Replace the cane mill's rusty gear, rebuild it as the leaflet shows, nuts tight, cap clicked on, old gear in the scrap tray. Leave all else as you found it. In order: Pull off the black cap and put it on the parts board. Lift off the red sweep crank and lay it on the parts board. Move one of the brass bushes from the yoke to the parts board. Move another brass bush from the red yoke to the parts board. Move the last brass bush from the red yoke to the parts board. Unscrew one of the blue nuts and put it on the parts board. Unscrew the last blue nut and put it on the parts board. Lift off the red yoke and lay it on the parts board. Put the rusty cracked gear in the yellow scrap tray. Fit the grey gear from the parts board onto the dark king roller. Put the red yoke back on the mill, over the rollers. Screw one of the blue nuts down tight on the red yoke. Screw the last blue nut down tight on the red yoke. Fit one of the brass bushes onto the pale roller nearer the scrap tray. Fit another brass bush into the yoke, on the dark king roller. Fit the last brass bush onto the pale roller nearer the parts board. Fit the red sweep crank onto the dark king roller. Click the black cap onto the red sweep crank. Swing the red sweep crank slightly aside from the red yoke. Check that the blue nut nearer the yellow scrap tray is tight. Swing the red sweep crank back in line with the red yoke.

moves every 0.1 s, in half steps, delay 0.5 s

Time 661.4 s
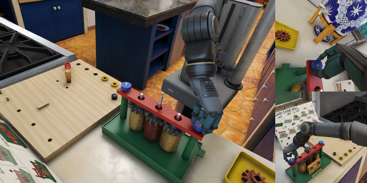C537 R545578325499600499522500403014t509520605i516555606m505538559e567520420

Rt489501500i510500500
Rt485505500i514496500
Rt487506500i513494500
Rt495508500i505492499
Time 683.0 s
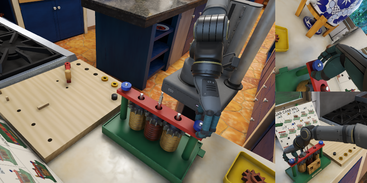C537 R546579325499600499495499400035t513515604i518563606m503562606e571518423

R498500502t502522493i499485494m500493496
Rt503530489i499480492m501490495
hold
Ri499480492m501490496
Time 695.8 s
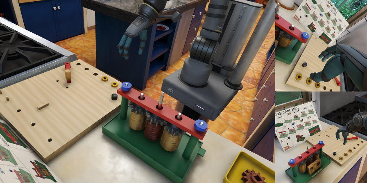C537 R504571391499600500422500438046t513510604i518569605m503568605e585516454

R500552502
R500536502
R500524500
hold
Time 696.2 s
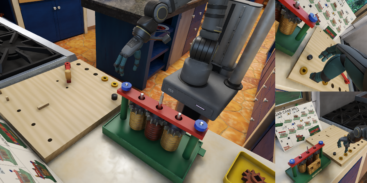C537 R502590393499600501422500437046t513510604i518569605m503568605e582515451

hold
hold
R498502500
R498506498t500507500i500496500m500498500
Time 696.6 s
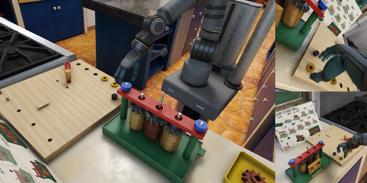C537 R502600394499600501422500437046t513510604i518569605m503568605e579515447

R496510497t500501500i500499500m500499500
R496514497500498500500
R495516495
R495518495
R495520495498498500500
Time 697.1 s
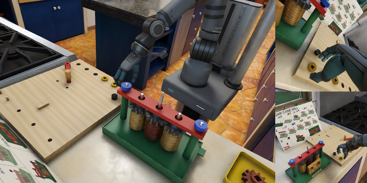C537 R502601394499600501422500437046t513510604i518569605m503568605e578515446

R496520497
R498518498
R498516500
R498512500
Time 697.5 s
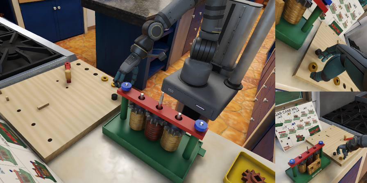C537 R502604393499600501423500437043t512512604i518568605m503567605e577515444

R498510500
hold
hold
hold
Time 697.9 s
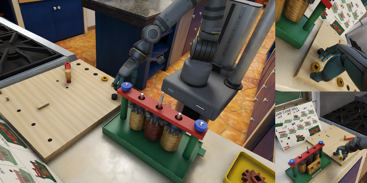C537 R501607392499600500423499436044t512511604i518568605m503567605e575515441

Rt500503500i500497500m500498500
Rt500505500i500495500m500495500
R500500502
Rt500504500i500495500m500495500
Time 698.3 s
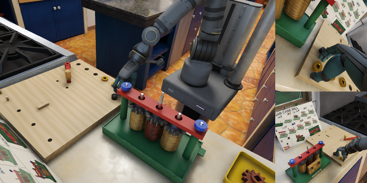C537 R501609392499600500423499436044t512511604i518568605m503567605e575515439

Rt500504500i500495500m500495500
R498502500i500495500
Rt500504500i500495500m500495500
Rt500504500i500494500m500495500
Rt500504500i500494500
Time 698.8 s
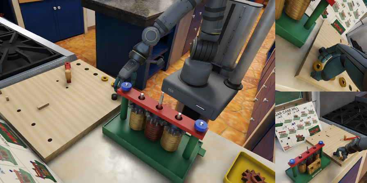C537 R501609393499600500423499436036t513515604i518564605m503563605e575515439

Rt500504500i500494500m500495500
R500502500502500500500t500499500i500493500m500500501
Ri500493500m500501500
Ri500492499
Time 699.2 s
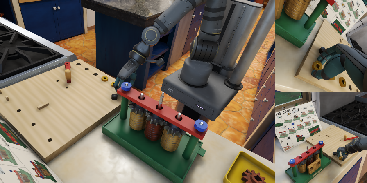C537 R501609393499600500423499436028t513518604i518560606m503557605e575515439

Rt500505499i499495498m500497499
Rt501511498i499494498m500496499
Rt501515497i499493497m500495498
Rm500496499
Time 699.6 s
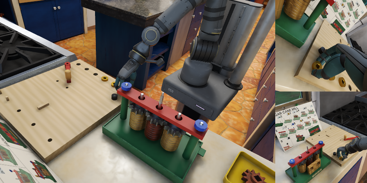C537 R501609393499600500423499436024t513518605i518555606m503555606e575515439

R500502502i499492497
R500500502
Rt501512497
R500500502
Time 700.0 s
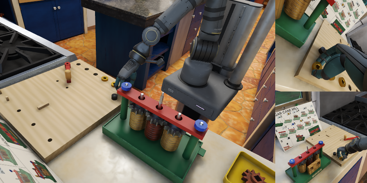C537 R501609392499600500423499436022t512519604i518553606m503554605e575515439

Rt501508499i500494499
hold
Rt500509498i500492498
Rt500511497
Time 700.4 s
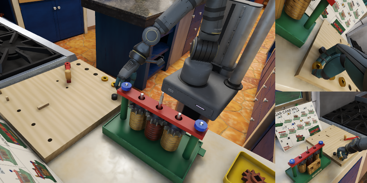C537 R501609393499600501423499436021t513520604i518553606m503554605e575515439

Rt500512497i499491497
Rm501495498
R500498500
R500496500
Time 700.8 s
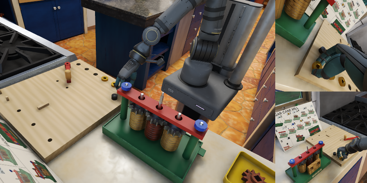C537 R501609393499600501423499436021t513520605i518553606m503554605e575515440

R500492500
R500488502t500511498m500495498
R498486502
R498484502t500510498i500492498
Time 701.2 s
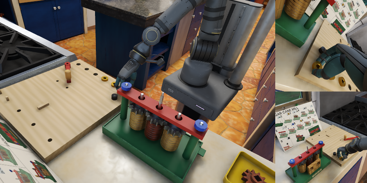C537 R501609393499600501423499436021t513520604i518553606m503554605e575515440

R498484500t501512497
R500484500t500508498i500494498m500496498
R500486500m500496499
R498488500
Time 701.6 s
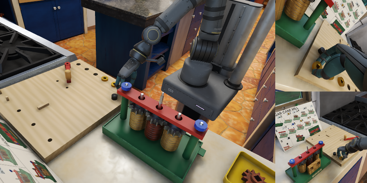C537 R501607393499600501423499436021t513520605i518553606m504554605e575515441

R498492500t501510498i499495499m500497499
hold
hold
hold
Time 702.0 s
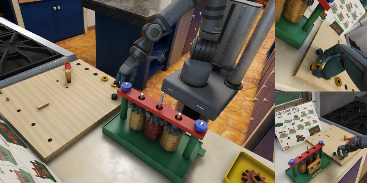C537 R501605393499600501423499436021t512519605i518552606m503554605e576515443

R500496500
R500490500
R500482500
R498474500
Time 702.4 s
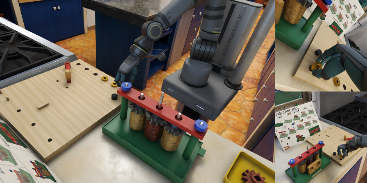C537 R501603393499600501423499436021t512519605i518553606m503554605e577515444

R498462500
R498452500
R498440500
R498430502e515504533
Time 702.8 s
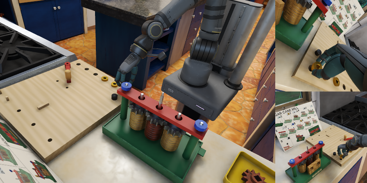C537 R501603393499600501423500436021t512520605i518553606m503554605e577515444

R498420502
R500412500
R503408494500496500500
R506408487500494500500t501511498i500493498m500496498
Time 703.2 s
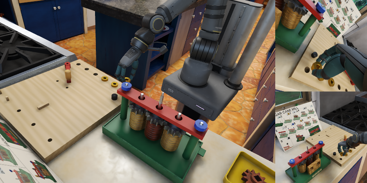C537 R501596393499600501423499436021t512520605i518553606m503554605e579515448

R512410475500490500500t501512497m500495498
R517418464500490500500i500492497
R528430447500490498500m501495498
R534444436500490498500
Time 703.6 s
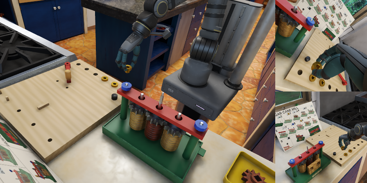C537 R501582393499600501423499436021t512520605i518553606m503554605e582516453

R539462427500490500500i499493498
R542476421500490500500
R544488418500490500500t501510498i499495499m500496499
R547494416498490500500t501508499i499495499
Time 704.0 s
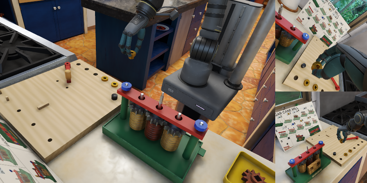C537 R504566389498600500427499432020t512520604i519552606m503554605e584516455

R547500416498490500500t501509498
R547500416498492500500t501510498i499494498
R547500416500492500500t501511498
R545500416500490500500t501510498
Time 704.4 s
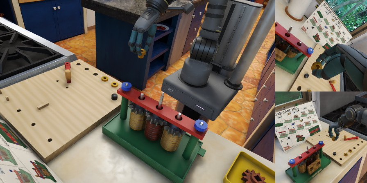C537 R511559376498600501431500428021t512520604i518552606m503554605e583515452

R546500418500490500500t501509498i500495498
R546500418498490500500
R544500420498492500500
R544502420498492500500
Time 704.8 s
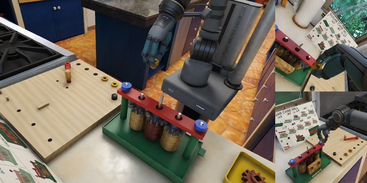C537 R519559361498600500435499424021t513520605i518553606m503554605e581515446

R539514429
R533528442
R519542464
R509546481
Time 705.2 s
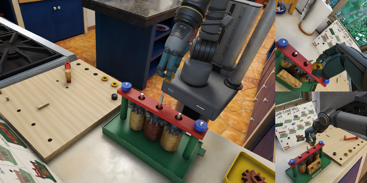C537 R528559346498600500440499420021t513520605i518553605m503554605e579515438

R501544494
R500536500
R498526502
R498516502
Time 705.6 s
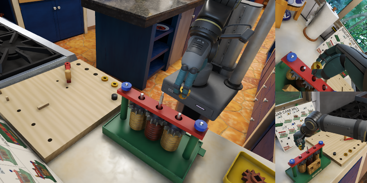C537 R535562334498600500442499419021t513520605i518553605m503554605e578515430

hold
hold
hold
hold
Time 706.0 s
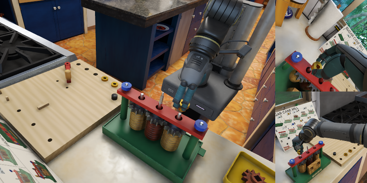C537 R536570333498600500442499419021t513520605i518553605m503554605e578516428

R498502500
R496504497
R496506497
R496506499
R498506502t499509498i499495499
R498508502
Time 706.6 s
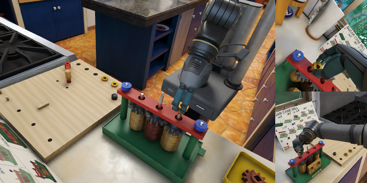C537 R535571333498600500442499419021t513520605i518553605m503554605e578516428

R498508502
R498508500
R498508500
R498506500
